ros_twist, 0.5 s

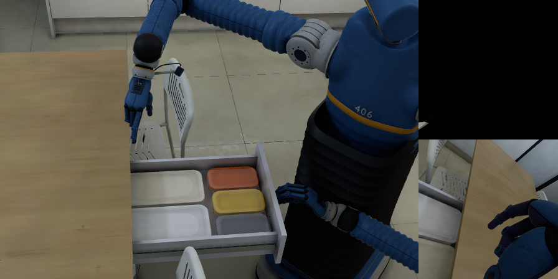R 576 -495 316, 0 -1 -100, 93 36 -1, 76, tips 15 -22 140, 15 105 142, 7 34 81, -9 31 71. L 338 -121 53, 47 -83 -31, -16 27 -95, 22, tips 15 -23 146, 24 -61 142, 5 -59 142, -10 -61 138. Camera 1455 375 1431, -59 -42 -69, -62 79 5

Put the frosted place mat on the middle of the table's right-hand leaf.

right_twist: {linear: {x: -0.040, y: 0.222, z: -0.053}, angular: {x: 0.00, y: 0.00, z: 0.50}}
right_gripper: {position: 0.076}
right_thumb: {thumb_x: 0.000, thumb_y: 0.000, thumb_z: 0.000}
right_index: {index_x: 0.000, index_y: 0.000, index_z: 0.000}
right_middle: {middle_x: 0.000, middle_y: 0.000, middle_z: 0.000}
right_ring: {ring_x: 0.000, ring_y: 0.000, ring_z: 0.000}
left_twist: {linear: {x: 0.020, y: 0.121, z: 0.023}, angular: {x: 0.00, y: 0.00, z: -0.11}}
left_gripper: {position: 0.036}
left_thumb: {thumb_x: 0.000, thumb_y: 0.001, thumb_z: -0.001}
left_index: {index_x: -0.001, index_y: -0.003, index_z: 0.000}
left_middle: {middle_x: 0.001, middle_y: -0.004, middle_z: 0.002}
left_ring: {ring_x: -0.001, ring_y: -0.003, ring_z: 0.000}
